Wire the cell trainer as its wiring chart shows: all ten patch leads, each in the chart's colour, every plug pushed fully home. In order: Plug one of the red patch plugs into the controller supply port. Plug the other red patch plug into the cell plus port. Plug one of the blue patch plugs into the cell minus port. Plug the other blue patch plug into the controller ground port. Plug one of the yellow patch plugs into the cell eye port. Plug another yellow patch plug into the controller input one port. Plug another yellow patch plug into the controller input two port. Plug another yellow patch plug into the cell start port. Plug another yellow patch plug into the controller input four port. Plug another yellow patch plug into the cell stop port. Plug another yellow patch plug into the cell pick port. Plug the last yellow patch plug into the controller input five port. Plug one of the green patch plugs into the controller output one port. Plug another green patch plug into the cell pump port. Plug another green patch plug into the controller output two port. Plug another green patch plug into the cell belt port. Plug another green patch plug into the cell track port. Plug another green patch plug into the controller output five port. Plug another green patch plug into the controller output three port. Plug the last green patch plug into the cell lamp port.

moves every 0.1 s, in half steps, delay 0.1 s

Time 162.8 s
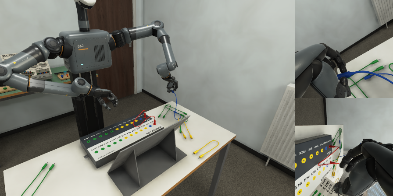C528 R449633478564566461551501586035t516521624i526572624m506572624r487540567e331573440 L547638541501600499431500428001t518467607i525444608m506455565r487458558e517536591

L523470479
L520470479
L519470481
L519468481
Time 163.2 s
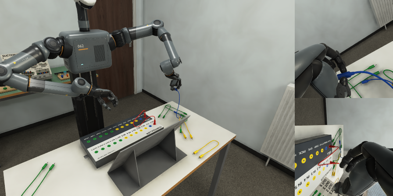C528 R449633478564566461551501586035t516521624i526572624m506572624r487540567e331573440 L552631536501600499431500427001t518467607i525444608m506455565r487458558e517534590

L520466479
L517466480e500488488
L517466480
L516464482
